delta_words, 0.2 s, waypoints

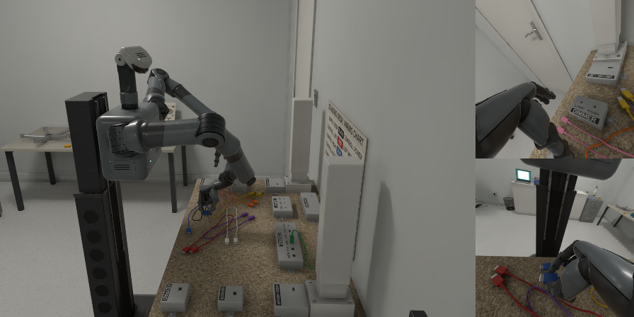R -129 712 1366, -12 90 -41, -90 8 43, 6, tips 17 30 123, 25 60 125, 6 45 63, -13 42 57. L -77 661 1813, 9 99 -6, -58 0 -81, 96, tips 17 13 122, 29 -106 123, 6 -107 125, -18 -107 121. Base. Camera 808, 0 34 94, 100 0 0

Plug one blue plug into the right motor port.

R right 16 up 12 near 8 tipaway 6 cw 6 tipright 1 close 6t504516495i499484494m500500500r500499500 L right 0 tipaway 0 B500500500
